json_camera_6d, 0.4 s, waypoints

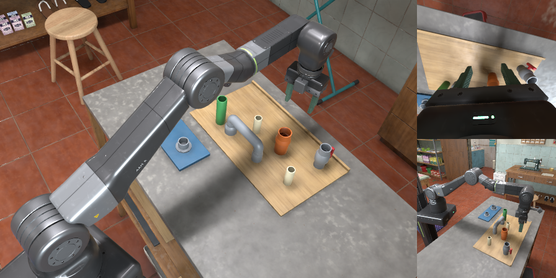R 271 -108 1169, -3 63 78, 79 49 -37, 66. Base. Camera 958, 3 -63 -77
{"arm": {"position": [0.271, -0.108, 1.169], "rotation": [0.619, -0.598, 0.509, 0.785, 0.494, -0.374], "gripper": 0.066}, "base": [0.000, 0.000, 0.000]}

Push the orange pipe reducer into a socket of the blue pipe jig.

{"arm": {"position": [0.268, -0.112, 1.158], "rotation": [0.619, -0.599, 0.509, 0.785, 0.493, -0.375], "gripper": 0.066}, "base": [0.000, 0.000, 0.000]}
